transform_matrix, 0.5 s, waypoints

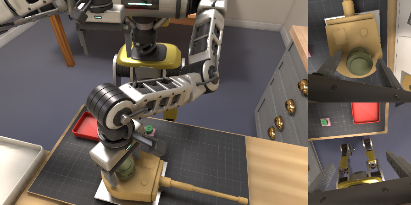R 270 -70 237, 0 0 -100, 0 -100 0, 110. L 543 23 98, 1 1 -100, 88 -48 0, 74. Base. Camera 765 119 555, -69 -8 -72, -11 99 0
right matrix: 1.000 0.001 0.000 0.270 0.001 -1.000 0.001 -0.070 0.000 -0.001 -1.000 0.237; gripper: 0.110
left matrix: 0.483 0.876 0.005 0.543 0.876 -0.483 0.008 0.023 0.010 0.000 -1.000 0.098; gripper: 0.074
base: 0.000 0.000 0.000

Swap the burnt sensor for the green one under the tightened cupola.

left matrix: 0.484 0.875 0.005 0.543 0.875 -0.484 0.008 0.023 0.009 0.000 -1.000 0.098; gripper: 0.062
